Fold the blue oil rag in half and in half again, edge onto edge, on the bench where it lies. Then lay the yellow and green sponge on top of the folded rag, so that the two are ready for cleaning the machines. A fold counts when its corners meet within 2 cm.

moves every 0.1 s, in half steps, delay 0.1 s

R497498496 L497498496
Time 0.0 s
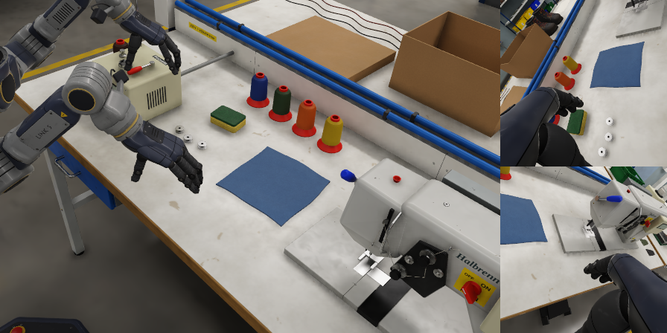C541 R469663423500600500600500499096t515488623i521606624m504606625r487607622l472604602e388664427 L448658517500600500400500501096t515512623i521394624m504394625r487393622l472396602e367658536

Lm500502500
Li498500500m500519499r500511501l500502501
R498500499 L498498499i496500500m500544485r500542494l502524507
Li495500500m501555462r502563467l506554496
Lm502540457r503550448l507561468
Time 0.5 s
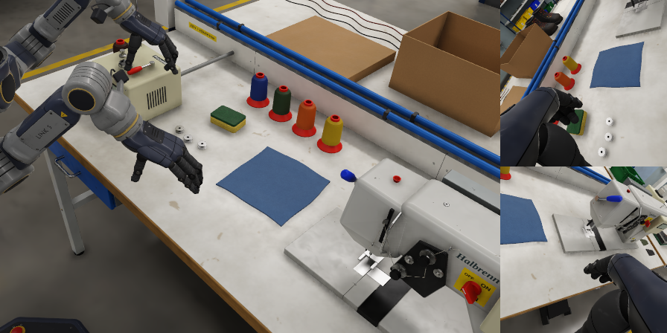C541 R469663423500600500600500499096t515488623i521606624m504606625r487607622l472604602e388664427 L448658517500600500400500501085t515512623i518395624m504429617r487424620l473412608e368658536

Li498500500m502517470l505538455
Lm501504488l501511465
Lm500501494l500500486
Lt500499500i500501500m500500495r500499495l500498494
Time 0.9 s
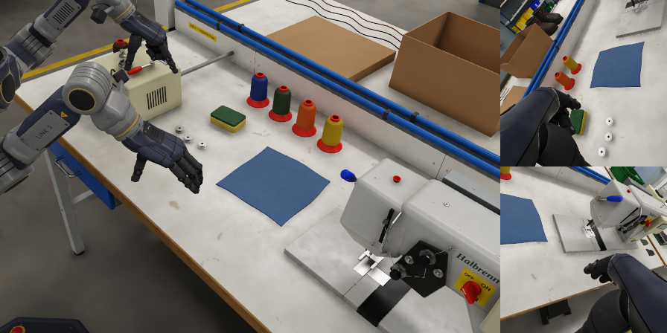C541 R469663423500600500600500499096t515488623i521606624m504606625r487607622l472604602e388664427 L448658517500600500400500501072t515512623i515395624m506457579r490461571l478462564e368658536

R500500491503496499500 L506500492500496500500t500491501i500509501
R505502480505488498500 L517504484500488500500t500487501i500512501
R512504472508482497500 L527508478500482500500t500485501i500515501
R514506467508480497500 L532508476501482498500t500487500i500514500
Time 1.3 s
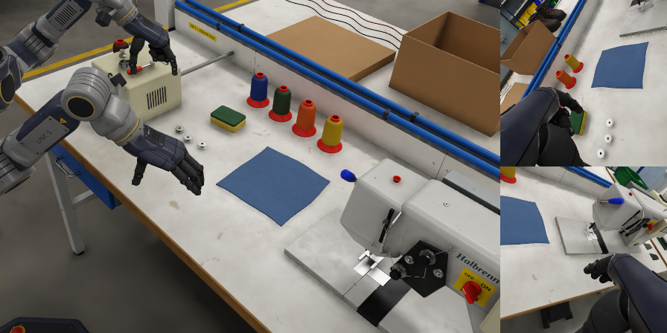C541 R470664421501600502600499505096t515488623i521606624m504606625r487607622l472604602e389664427 L451659516500600499400500495055t515502624i515406625m506456574r490460566l479461560e369657536

R516508463508480497500 L535510475501482498500t500487500i500512500
R519508458508482497500 L537510471500482500500t500489500i500510500m500500499r500500499l500500499
R521510453508482497500 L543512468500482500500t500496500i500503500m500500499r500501500l500501500
R524512447508480497500 L548516466500480500500t500492499i500508499r500500499l500500499e550482498
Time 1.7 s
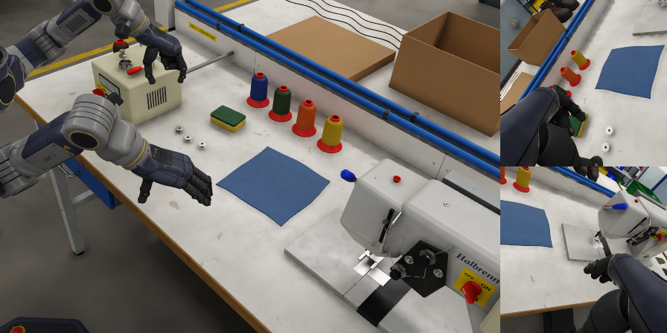C541 R475666413502600508598497520096t515488623i521606624m504606625r487607622l472604602e394664425 L460662510500600499402500481033t515487624i515421625m506456574r490460566l478461559e377655536

R527512442508480497500e548484484 L555518461501480498500t500501500i500499500m500500501r500500501l501500500e556480494
R529514436508482497500 L560520456501482498500
R533514434510482498500 L565524454500482500500
R534516432508482497500 L569528452500482500500t500501500
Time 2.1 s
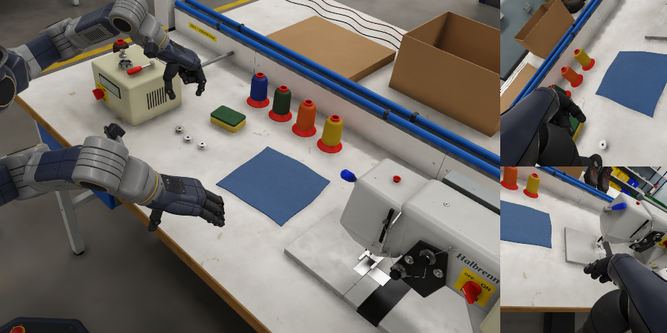C541 R481669400502599515594493534096t515488623i521606624m504606625r487607622l472604602e405661421 L473666501500600499406500467032t515486624i515421625m506456574r490460567l479461559e390652535

R534516432508482497500 L572532449503482499500
R531516433508482497500e565484454 L575536448501482498500r500500499e579494463
R529514436508482497500e559482453 L575538448501482498500
R528512443508480497500 L572540449501482498500
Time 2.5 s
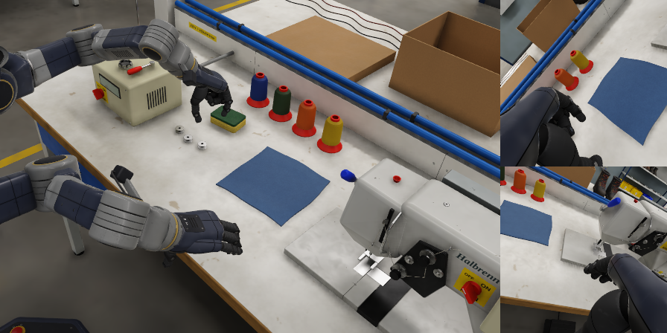C541 R489673386501598521588489547096t515488623i521606624m504606625r487607622l472604602e420659412 L489674490500600500411499454033t515487624i515420625m506456575r490460566l479461559e408650528

R524512447508480497500 L569544452501482498500
R521510453508482497500 L566548452500482500500
R519508458508482497500 L562548457500482500500
R516506463508482497500 L554550462501482498500
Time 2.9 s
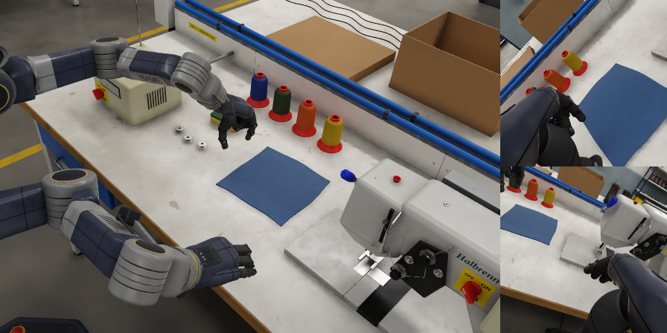C541 R495675375499596527580485558096t515488623i521606624m504606625r487607622l472604602e431656400 L505684480499600500418499442033t515486624i515420625m506456575r490460566l479461559e423652516

R513506469508482497500 L546552467501482498500e542510447
R511506474508482497500 L538550472501482498500
R507504481505486498500 L530548479501482498500
L522548482501482498500
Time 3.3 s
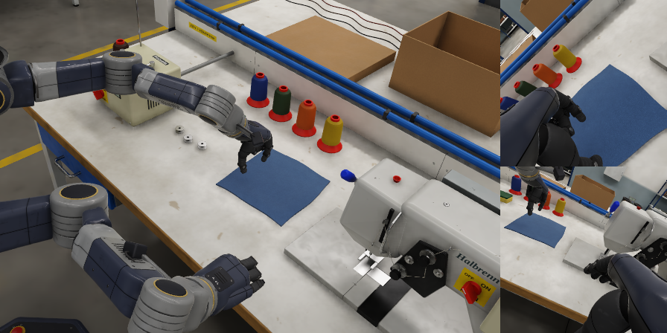C541 R498677369496595532571480568096t515488623i521606624m504606625r487607622l472604602e437655390 L515696473499600500427500431033t515486624i515420625m506456575r490460566l479461559e433654504

L515544487501484498500
L508540493498486499500
L504536496498492499500
L503534495
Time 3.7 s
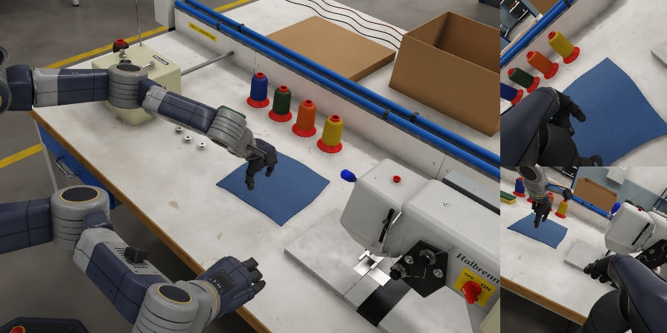C541 R498677369496595532570479569096t515488623i521606624m504606625r487607622l472604602e438655388 L519706471499600500436499423033t515486624i515420625m506456575r490460566l479461559e436658496

L499524497
L498508499
hold
hold
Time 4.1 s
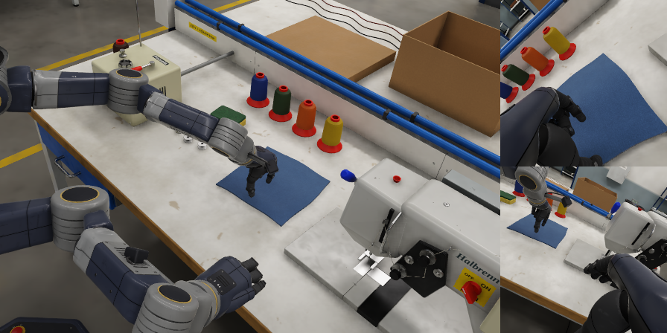C541 R498677369496595532570479569096t515488623i521606624m504606625r487607622l472604602e438655388 L519710470500600500436500423033t515486624i515420625m506456575r490460566l479461559e436661495

hold
hold
R496498498 L496498498
L496496498e504492497
L496496500500498500500
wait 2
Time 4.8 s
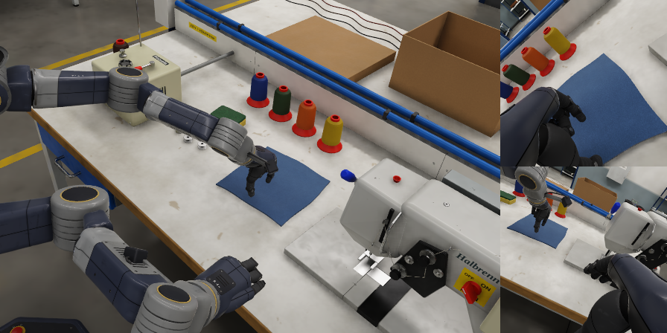C541 R498677369496595532570479569096t515488623i521606624m504606625r487607622l472604602e438654388 L519710470500600500436500423033t515486624i515420625m506456575r490460566l479461559e436660495

L498502499
L500514504
L501526507
L501534507
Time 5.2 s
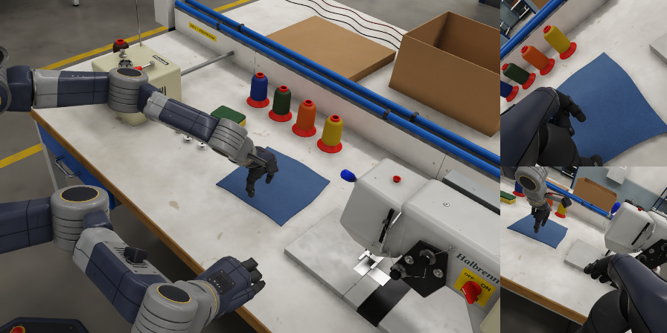C541 R498677369496595532570479569096t515488623i521606624m504606625r487607622l472604602e438654388 L519711471500600500436500423033t515486624i515420625m506456575r490460566l479461559e436661495

L500534504
L497524501
L496516498
L498508499
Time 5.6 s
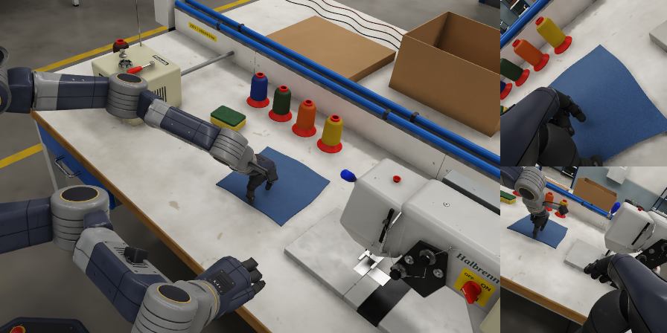C541 R498677369496595532570479569096t515488623i521606624m504606625r487607622l472604602e438654388 L520719472500600500436500423033t515486624i515420625m506456575r490460566l479461559e436664494

L498504499
hold
hold
L499502502i499499500
L499506502
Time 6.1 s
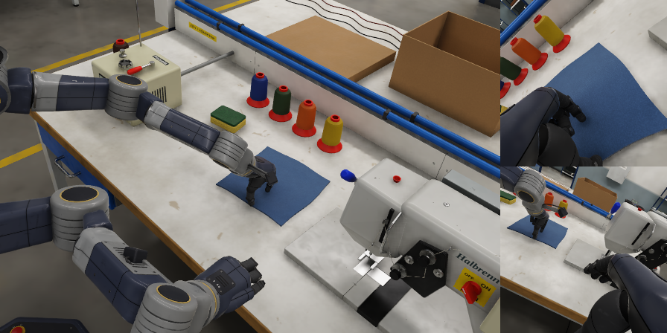C541 R498677369496595532570479569096t515488623i521606624m504606625r487607622l472604602e438654388 L520720472500600500437500423033t515486624i515420625m506456575r490460566l479461559e435665494

hold
L499504502500498500500
hold
Li500497500
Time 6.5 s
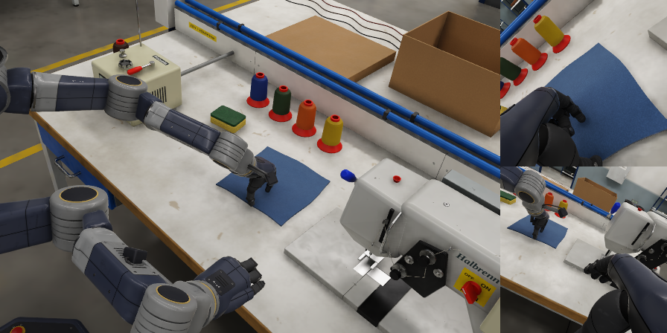C541 R498677369496595532570479569096t515488623i521606624m504606625r487607622l472604602e438654388 L520720472500600500437500423033t515487624i515421625m506456575r490460566l479461559e436665494

L497504501
L491504500i500497501
L486502497i500497501
L476502495
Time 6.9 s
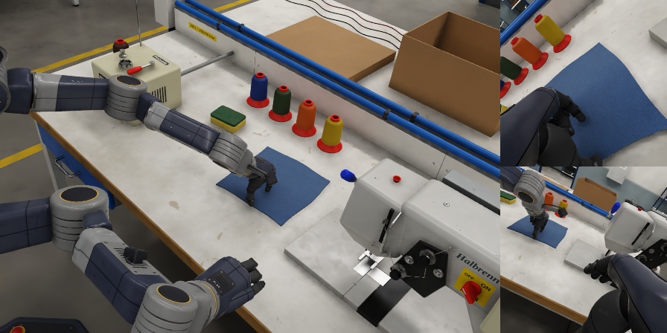C541 R498677369496595532570479569096t515488623i521606624m504606625r487607622l472604602e438655388 L519720472501600500437500422033t515486624i515419626m506456575r490460566l479461559e435665494

L465504494e489504517
L456504489t500497500i500503500m500500499e488504521
L449502486t500489499i501512499m500500497r500500498l500500498
L445502484t501480497i502522497r500500497
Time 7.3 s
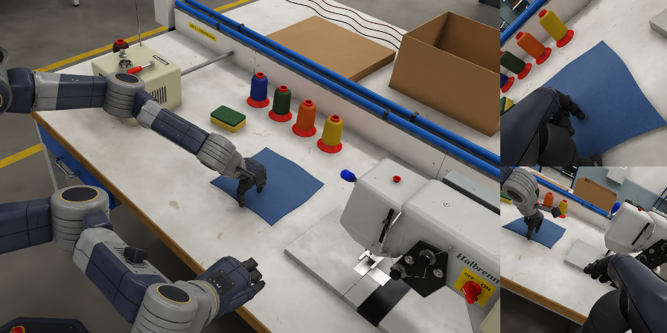C541 R498677369496595532570479569096t515488623i521606624m504606625r487607622l472604602e438655388 L512720470501600500437501422033t515485624i515416626m506456574r490460566l479461559e433666498

L445504484t501476495i502526495m500500497l500500497
L445502484t501485497i501516497m500500497r500500497
L447500485t500496500i500504500m500500497r500500497l501499498
L455500487t499502502i499498502m500500497r500500497l501499498e490504511
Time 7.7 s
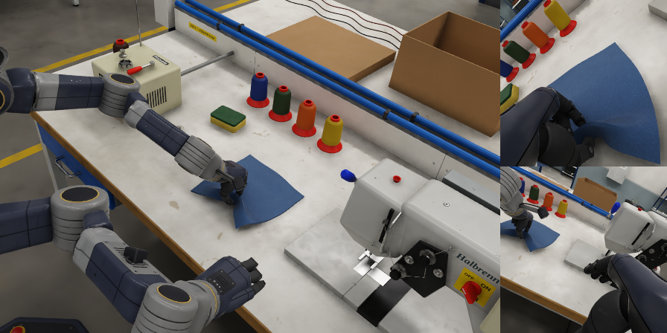C541 R498677369496595532570479569096t515488623i521606624m504606625r487607622l472604602e438655388 L501720467501600500437500422000t516463621i517441622m506456570r490460562l479461556e429669502

L463500488t499503502i499497502m500500497r500500497l500499498
L472500493m500500497l500500498
L482502496r499499499l500500499
Lt500501501m500500501r499498500
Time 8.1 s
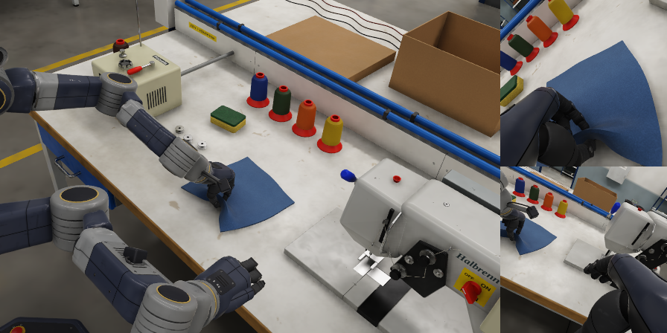C541 R498677369496595532570479569096t515488623i521606624m504606625r487607622l472604602e438655388 L494720465501600500437500422004t515466623i516437624m506456566r491460559l479460553e426671505

L496502498t500501501i499499500m500500503r500499502l500500502
L496502498t500502501m500500504r500500503
Lm500500503l500501503
Li500499501m500500503r500500502
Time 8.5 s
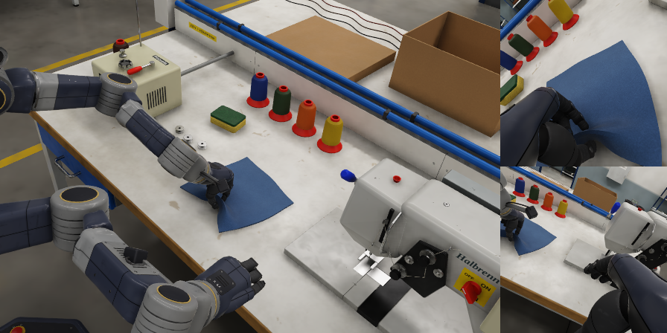C541 R498677369496595532570479569096t515488623i521606624m504606625r487607622l472604602e438655388 L494720465500600500437500422006t515467624i515436624m506457569r490459561l479460555e426671505

Lt500499500i500500501r500500502l500501502
L496502500500508500500t501492498i501507499r500500501
L494502499500516500500t502483494i502516495m500500498r500500499l501499499
L495502497499520502500t503477491i504523491m500500497r500500497l501499498
L494500495499522502500t502481492m500500497l501499498
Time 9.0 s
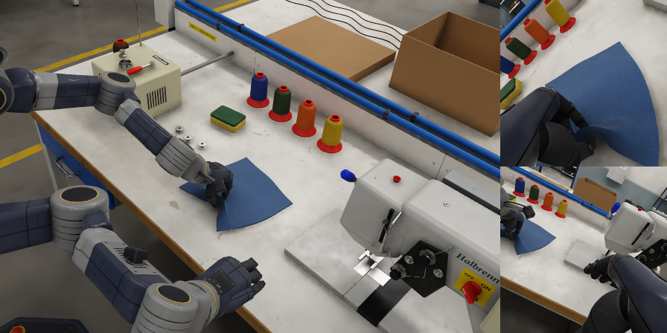C541 R498677369496595532570479569096t515488623i521606624m504606625r487607622l472604602e438655388 L493720465501600500433501426000t516461622i516441624m506457571r490459563l478461557e425671506

L494500495500524500500m500500497r500500497l500500498
L496500496500524500500i501518492m500500497r500500497l500500498
L496498498500516500500m500500497l500500498
L496498498t501482492m500500497r500499498l500499498
